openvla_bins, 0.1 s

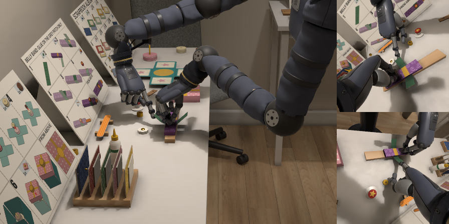R -113 -21 1764, -15 78 61, 57 58 -59, 0, tips 33 78 95, 26 143 97, 5 40 64, -10 37 59, -22 38 54. L 6 22 1655, 3 91 41, 100 1 -8, 0, tips 14 -43 124, 24 -49 125, 5 -49 125, -10 -43 56, -22 -42 51. Camera 740, -3 -91 -41

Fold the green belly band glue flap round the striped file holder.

130 127 127 128 128 128 2 128 128 128 128 128 128 128 128 128 128 128 128 128 128 128 128 128 128 128 128 128 0 128 128 128 128 128 128 128 128 128 128 128 128 128 128 128
